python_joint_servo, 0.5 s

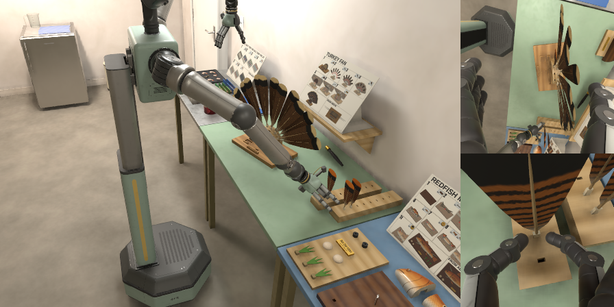R joints 68 49 -129 57 8 -11 -153, 699 -518 62, 74 -9 -67, -10 -99 3, 21, tips 0 -20 144, 23 102 129, 0 18 146, -23 102 129. L joints 151 30 -128 106 -76 48 -17, 479 199 563, 0 0 -100, 99 16 0, 126, tips 0 76 145, 23 -74 147, 0 -74 147, -23 -74 147. Torso joints 940. Base. Camera -143 -1616 1120, 28 79 -54, 95 -32 1
right.servo_j([1.192, 0.848, -2.255, 0.998, 0.138, -0.194, -2.678])
right.gripper.move(0.021)
right.move_thumb(0.000, -0.020, 0.144)
right.move_index(0.023, 0.102, 0.129)
right.move_middle(0.000, 0.018, 0.146)
right.move_ring(-0.023, 0.102, 0.129)
left.servo_j([2.635, 0.525, -2.229, 1.842, -1.333, 0.838, -0.300])
left.gripper.move(0.126)
left.move_thumb(0.000, 0.076, 0.145)
left.move_index(0.023, -0.074, 0.147)
left.move_middle(0.000, -0.074, 0.147)
left.move_ring(-0.023, -0.074, 0.147)
torso.move(0.940)
base.move(0.000, 0.000, 0.000)

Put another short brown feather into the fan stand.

right.servo_j([1.179, 0.824, -2.248, 0.954, 0.134, -0.175, -2.667])
right.gripper.move(0.018)
right.move_thumb(0.000, -0.019, 0.144)
right.move_index(0.023, 0.103, 0.129)
right.move_middle(0.000, 0.016, 0.146)
right.move_ring(-0.023, 0.103, 0.129)
